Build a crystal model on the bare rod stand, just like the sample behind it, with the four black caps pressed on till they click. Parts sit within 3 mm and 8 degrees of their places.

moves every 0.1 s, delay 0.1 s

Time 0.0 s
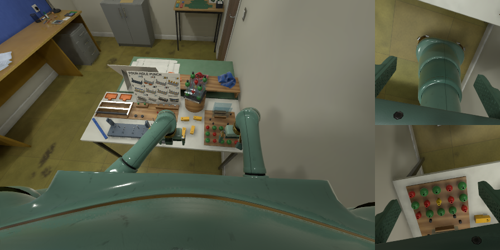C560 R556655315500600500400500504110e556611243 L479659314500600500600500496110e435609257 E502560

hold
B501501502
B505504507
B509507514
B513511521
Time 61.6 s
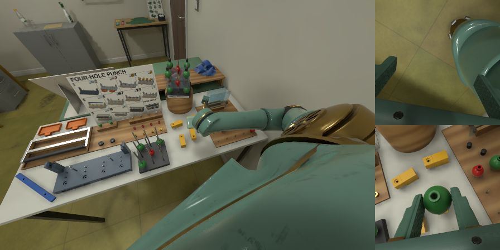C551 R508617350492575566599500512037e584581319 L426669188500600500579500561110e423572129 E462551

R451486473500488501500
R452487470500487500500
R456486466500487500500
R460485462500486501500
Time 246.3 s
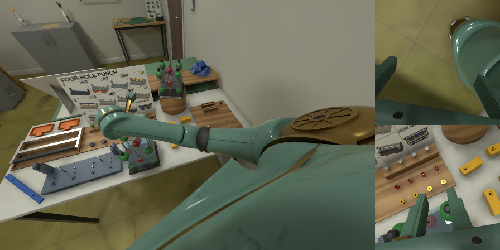C551 R450608344496574567600501505027e516595310 L426669188500600500579500561110e423572129 E462551

R543514533500507500505
R544515532500508500500e539497518
R544515531500508500500
R544515532500508500500
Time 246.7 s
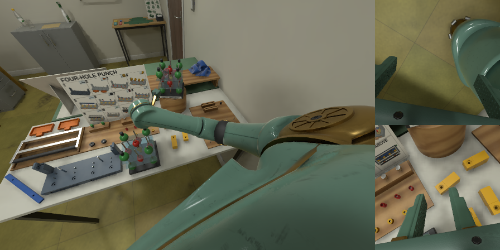C551 R469614358503574567600501494032e534595317 L426669188500600500579500561110e423572129 E462551

R544515533500507499505
R543515533500507499500
R543515532500508500500
R543514531500508500500
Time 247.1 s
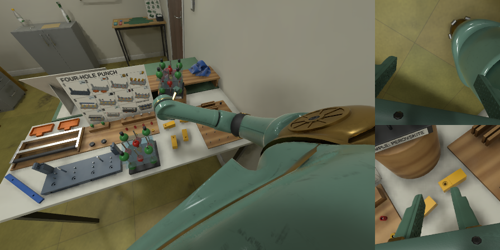C551 R488621372511574566599500483037e550592323 L426669188500600500579500561110e423572129 E462551

R543514531500507500500
R542514531500507500500
R543514531500507500506
R543515531500507500500
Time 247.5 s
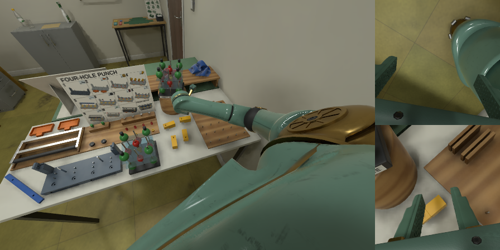C551 R506627385519574564596500472037e563586325 L426669188500600500579500561110e423572129 E462551

R544515532500507500500
R543514532500507500497
R543514531500508500500
R543515531500508500500
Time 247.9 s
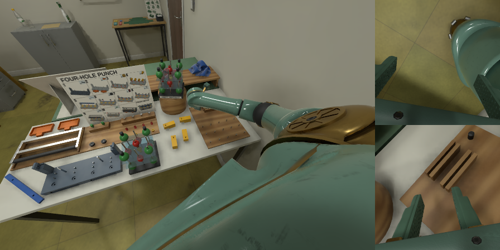C551 R525634399526574562592500462040e570582326 L426669188500600500579500561110e423572129 E462551

R544515532500507500500
R543515532500507501500
R542514531500507501500
R541514530501507500500
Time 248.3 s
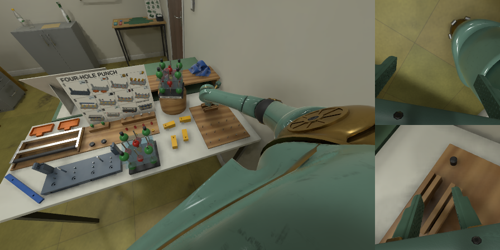C551 R545641413532575558587500451040e571579328 L426669188500600500579500561110e423572129 E462551

R539513529501507500500
R531510522500505500500
R520506515500503500500
R510503507
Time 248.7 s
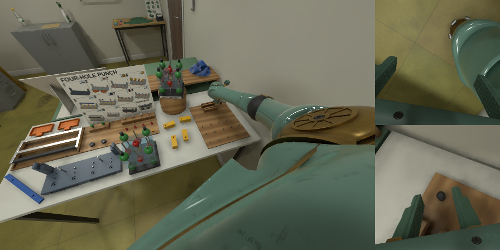C551 R560646424537575555583500444040e565578331 L426669187500600500579500561110e423572128 E462551

hold
R499500500
hold
hold
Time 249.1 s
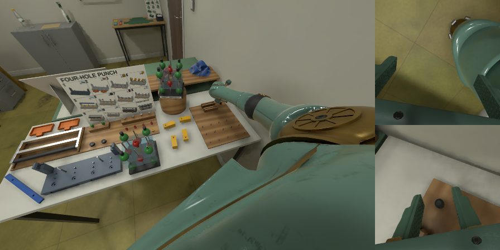C551 R562646425538575555582500443040e563577332 L426669188500600500579500561110e423572129 E462551

hold
hold
R500507499500500500489
R499515499500500500488
R499516500
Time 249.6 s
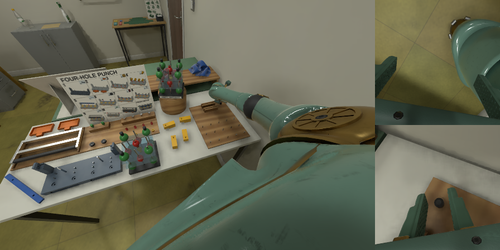C551 R562649425538575555582500443028e561578332 L426669188500600500579500561110e423572129 E462551

R499513500
R500508500
R500504500
R500501500
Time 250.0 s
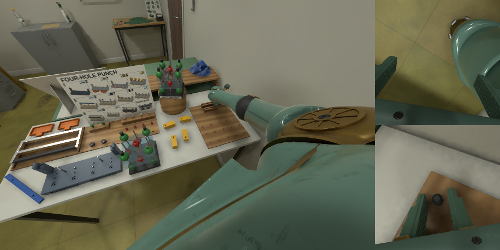C551 R561654425538575555582500443028e555579332 L426669188500600500579500561110e423572129 E462551

hold
hold
R500499500500500500478
hold
hold
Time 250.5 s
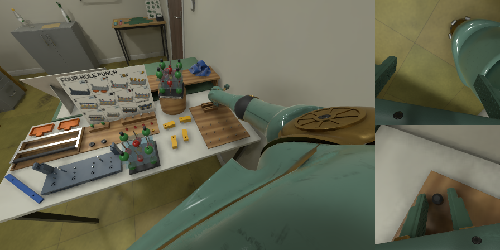C551 R561654425538575555582500443023e554579332 L426669188500600500579500561110e423572129 E462551

hold
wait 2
R500486500
R499470499
R493460492500498500500
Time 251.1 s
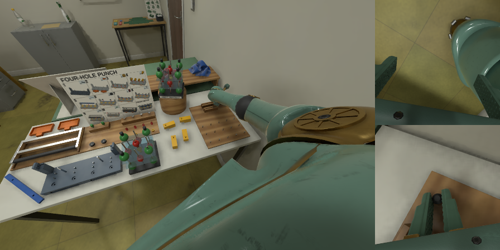C551 R561652425538574555582500443014e557579332 L426669187500600500579500561110e424572128 E462551

R484461482500495500500
R474470471500491500500e540490491
R467482464499489500500
R463488461499488500500
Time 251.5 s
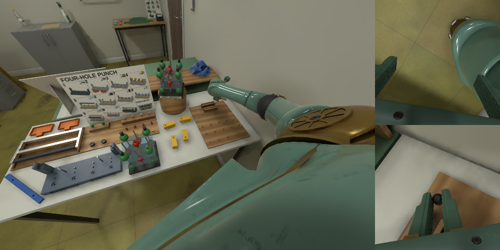C551 R554636418534574558586501450014e575575329 L426669188500600500579500561110e423572129 E462551

R461489460499488500500
R462488460499488500500
R462488459500488500500
R462488459500487500500
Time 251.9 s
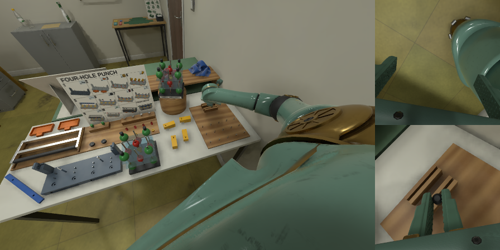C551 R538631401523574563594500466014e583574326 L426669188500600500579500561110e423572129 E462551

R461488459499487500500
R461488460499488500500
R461488460500488500500
R462488459500487500500
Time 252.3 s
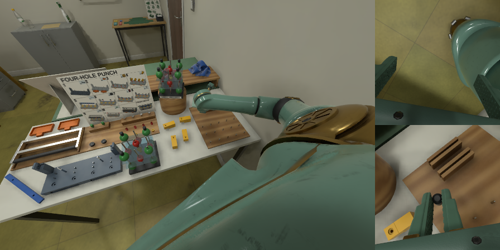C551 R522626384511574566599500484014e583575324 L426669188500600500579500561110e423572129 E462551

R462488458500487500500
R462488459500488500500
R461488459499488500500
R461487459499488500500
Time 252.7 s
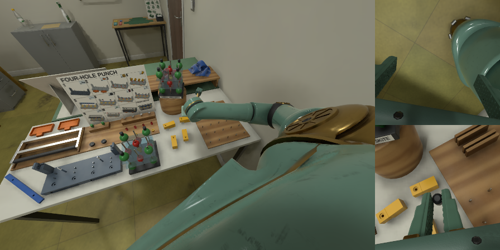C551 R505621367499574567600500502014e578581324 L426669188500600500579500561110e423572129 E462551

R462487459500488500500
R462487458500487500500
R463487459500487500500
R463488459500488500500
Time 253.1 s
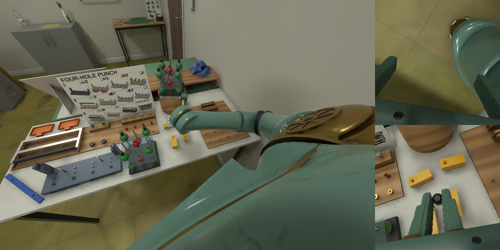C551 R489615349486574565598500521014e566589322 L426669188500600500579500561110e423572129 E462551

R463489458500488500500
R463489458500488500500
R463488458500488501500
R463489459500488501500
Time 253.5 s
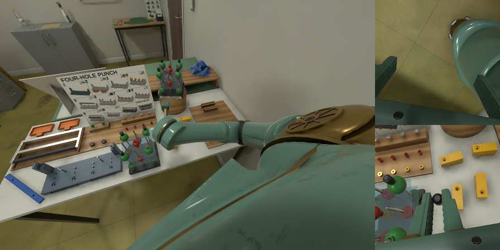C551 R473610331475574562592499538014e550597317 L426669188500600500579500561110e423572129 E462551

R466493463500488500500
R476503474500492500500
R488512486499496500500
R496510495499498501500
